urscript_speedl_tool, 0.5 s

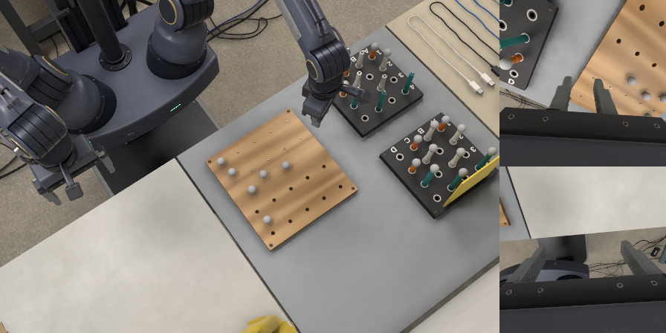R -381 1003 411, 0 100 0, -83 0 -56, 110. L 110 1145 628, 0 100 0, -50 0 -86, 32. Base. Camera 2063, -4 92 40, 100 5 0

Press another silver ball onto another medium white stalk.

speedl(in_tool([0.000, 0.001, 0.000, 0.00, 0.00, 0.00]), a=5) # right
rq_move(0) # right
speedl(in_tool([-0.047, 0.201, 0.077, 0.00, 0.00, 0.00]), a=5) # left
rq_move(181) # left
set_base([0.000, 0.000, 0.000])
